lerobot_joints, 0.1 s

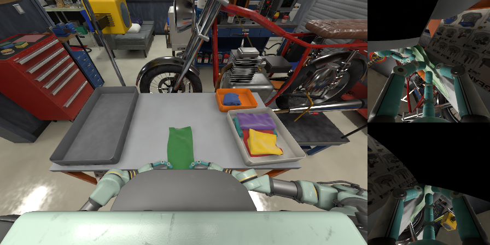R joints 20 54 -77 132 23 -24 22, 274 -39 892, 29 84 -47, 16 44 88, 13, tips 0 -14 147, 13 8 147, -12 8 147. L joints -19 34 -19 132 78 -58 -30, 274 65 892, 32 -82 -47, -17 44 -88, 14, tips 0 14 147, 13 -7 147, -13 -8 147. Torso joints 461. Base. Head 0 52. Camera 98 0 1490, 61 0 -79, 0 -100 0
{"right_j1.pos": 19.9, "right_j2.pos": 54.4, "right_j3.pos": -76.7, "right_j4.pos": 131.8, "right_j5.pos": 22.9, "right_j6.pos": -24.3, "right_j7.pos": 22.0, "right_grip.pos": 9, "right_thumb_x.pos": 0.0, "right_thumb_y.pos": -14.2, "right_thumb_z.pos": 146.8, "right_index_x.pos": 12.5, "right_index_y.pos": 7.6, "right_index_z.pos": 146.8, "right_middle_x.pos": -12.5, "right_middle_y.pos": 7.6, "right_middle_z.pos": 146.8, "left_j1.pos": -19.3, "left_j2.pos": 34.0, "left_j3.pos": -19.2, "left_j4.pos": 132.1, "left_j5.pos": 78.2, "left_j6.pos": -57.6, "left_j7.pos": -30.1, "left_grip.pos": 10, "left_thumb_x.pos": 0.0, "left_thumb_y.pos": 14.2, "left_thumb_z.pos": 146.7, "left_index_x.pos": 13.3, "left_index_y.pos": -7.5, "left_index_z.pos": 146.6, "left_middle_x.pos": -13.2, "left_middle_y.pos": -7.7, "left_middle_z.pos": 146.7, "t1.pos": 461.0, "forward.pos": 0.0, "left.pos": 0.0, "turn_left.pos": 0.0, "pan.pos": 0.0, "tilt.pos": 52.0}

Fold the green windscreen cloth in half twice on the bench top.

{"right_j1.pos": 19.9, "right_j2.pos": 54.7, "right_j3.pos": -76.8, "right_j4.pos": 131.5, "right_j5.pos": 22.8, "right_j6.pos": -23.7, "right_j7.pos": 21.7, "right_grip.pos": 2, "right_thumb_x.pos": 0.0, "right_thumb_y.pos": -9.2, "right_thumb_z.pos": 146.8, "right_index_x.pos": 7.5, "right_index_y.pos": 4.6, "right_index_z.pos": 146.9, "right_middle_x.pos": -7.5, "right_middle_y.pos": 4.6, "right_middle_z.pos": 146.9, "left_j1.pos": -19.5, "left_j2.pos": 34.2, "left_j3.pos": -19.0, "left_j4.pos": 131.9, "left_j5.pos": 78.6, "left_j6.pos": -57.2, "left_j7.pos": -30.7, "left_grip.pos": 4, "left_thumb_x.pos": 0.0, "left_thumb_y.pos": 9.2, "left_thumb_z.pos": 146.7, "left_index_x.pos": 9.3, "left_index_y.pos": -5.5, "left_index_z.pos": 146.6, "left_middle_x.pos": -8.7, "left_middle_y.pos": -4.7, "left_middle_z.pos": 146.7, "t1.pos": 461.0, "forward.pos": 0.0, "left.pos": 0.2, "turn_left.pos": 0.0, "pan.pos": -0.1, "tilt.pos": 52.0}
